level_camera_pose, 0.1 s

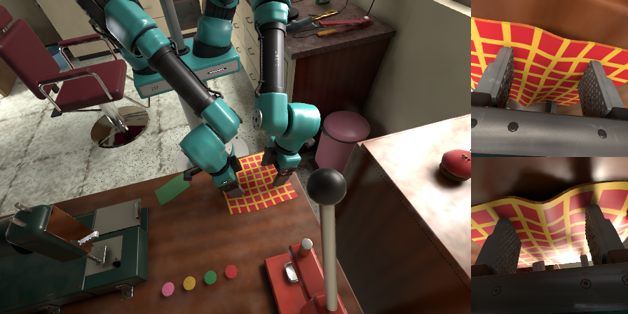R -66 580 370, 30 95 7, -23 0 97, 68. L 50 579 397, -31 94 -11, 34 0 -94, 68. Camera 599, -8 78 62, 99 11 0
R484645343530595507477500597068 L513645349469594489534500406068

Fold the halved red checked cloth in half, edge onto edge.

R484646343530595508477499597058 L512646349468594488535500406058
